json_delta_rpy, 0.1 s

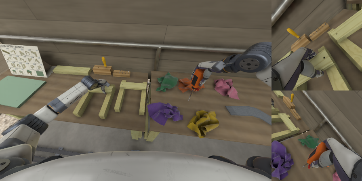R 478 -335 328, 0 0 -100, 97 25 0, 38, tips 12 16 128, 21 69 129, 2 68 125, -10 42 58, -22 41 53. L 608 257 79, 0 0 -100, -100 9 0, 58, tips 16 -18 127, 21 -91 126, 3 -91 128, -12 -94 122, -27 -92 108. Base. Head 0 52. Camera 126 -1 684, 62 0 -79, 0 -100 0

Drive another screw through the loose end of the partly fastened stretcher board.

{"right": {"grip": 0.23}, "left": {"grip": 0.45}}
